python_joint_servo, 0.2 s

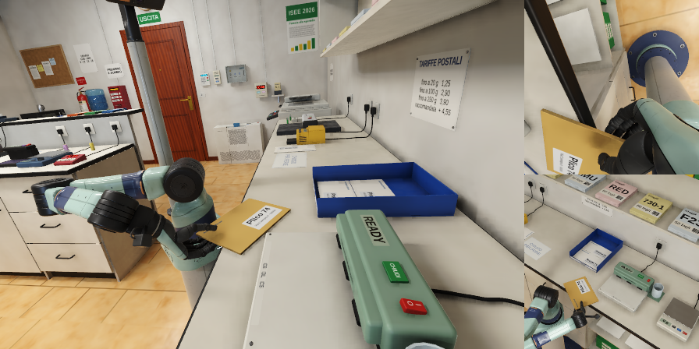R joints 118 89 100 136 -41 78 111, 230 -27 4, 8 99 -14, -1 -14 -99, 27, tips 15 26 124, 21 68 125, 4 68 125, -12 69 122, -28 71 109. Camera 758 -218 372, -76 53 -36, 60 79 -10
arm.servo_j([2.062, 1.553, 1.737, 2.381, -0.714, 1.360, 1.940])
arm.gripper.move(0.027)
arm.move_thumb(0.015, 0.026, 0.124)
arm.move_index(0.021, 0.068, 0.125)
arm.move_middle(0.004, 0.068, 0.125)
arm.move_ring(-0.012, 0.069, 0.122)
arm.move_little(-0.028, 0.071, 0.109)

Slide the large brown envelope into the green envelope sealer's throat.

arm.gripper.move(0.018)
arm.move_thumb(0.015, 0.030, 0.124)
arm.move_index(0.021, 0.063, 0.125)
arm.move_middle(0.004, 0.063, 0.125)
arm.move_ring(-0.012, 0.064, 0.122)
arm.move_little(-0.028, 0.066, 0.109)
